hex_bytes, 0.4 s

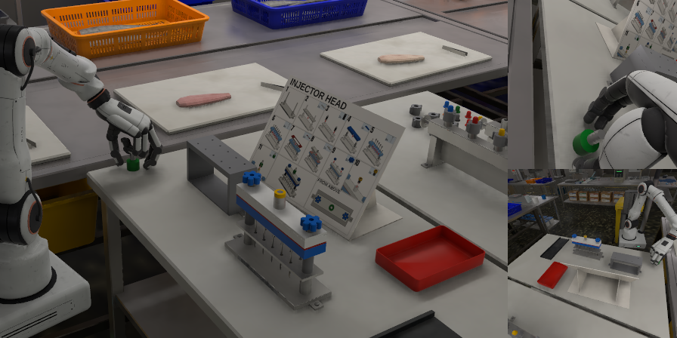R -300 934 1824, 0 100 0, 100 0 -4, 55, tips 21 28 177, 33 104 178, 9 105 178, -14 57 94, -30 56 85. Base. Camera 1811, 2 46 89, 100 -4 0

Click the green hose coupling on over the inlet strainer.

800800800800800800AEC80383E8018007A28007FF7A2800800800800800800800800800800
